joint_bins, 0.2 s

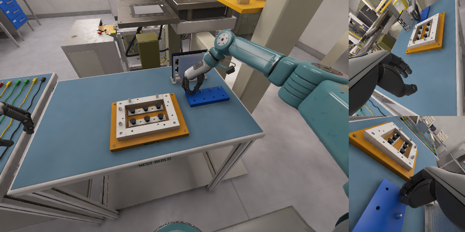R joints 86 33 -75 53 111 -72 -67, 620 -210 34, 0 1 -100, 17 98 1, 3, tips 16 37 124, 24 54 125, 6 56 126. L joints 119 85 -103 118 103 -56 -14, 450 320 136, 2 -3 -100, -70 71 -4, 29, tips 15 -25 124, 23 -69 125, 6 -69 126. Torso joints 256. Base. Head -14 50. Camera 164 -19 446, 62 -16 -77, -24 -97 0

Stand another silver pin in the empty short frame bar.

131 129 129 130 128 125 131 0 128 125 129 128 128 128 128 129 128 128 128 128 128 128 128 128 78 128 128 128 128 128 128 128 128 128 128 128 128 128 128 128
